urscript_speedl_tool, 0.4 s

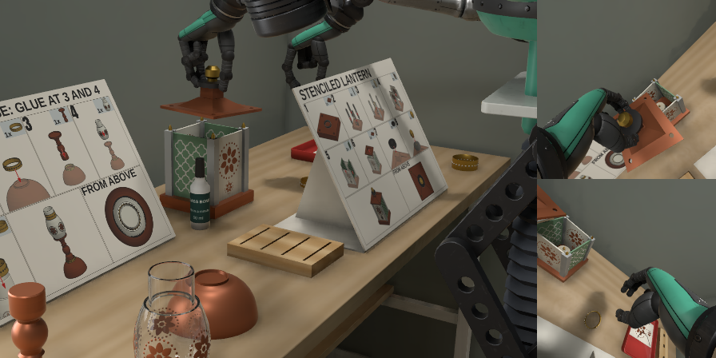R 83 308 1637, 0 100 0, -89 0 46, 32, tips 15 23 125, 24 70 126, 7 70 125, -10 40 66, -21 39 59. L -96 264 1409, 0 100 0, 73 0 -69, 43, tips 16 -16 124, 23 -75 126, 6 -74 124, -10 -43 56, -22 -42 51. Camera 525, 1 30 95, 100 -2 0

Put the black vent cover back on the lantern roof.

speedl(in_tool([0.000, 0.000, 0.000, 0.00, 0.00, 0.00]), a=5) # right
rq_move(169) # right
set_thumb([0.000, 0.000, 0.000]) # right
set_index([0.000, 0.000, 0.000]) # right
set_middle([0.000, 0.000, 0.000]) # right
set_ring([0.000, 0.000, 0.000]) # right
set_little([0.000, 0.000, 0.000]) # right
speedl(in_tool([0.076, -0.071, 0.007, 0.01, 0.01, -0.25]), a=5) # left
rq_move(179) # left
set_thumb([0.000, 0.000, 0.000]) # left
set_index([0.000, 0.000, 0.000]) # left
set_middle([0.000, 0.000, 0.000]) # left
set_ring([0.000, 0.000, 0.000]) # left
set_little([0.000, 0.000, 0.000]) # left
